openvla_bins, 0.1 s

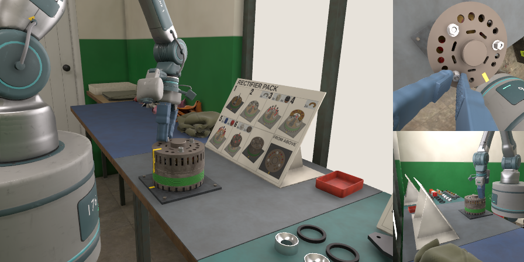R -98 18 911, -9 100 3, -34 -1 -94, 12. Camera 399, 0 -96 -27

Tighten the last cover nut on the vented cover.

128 128 128 128 142 132 26
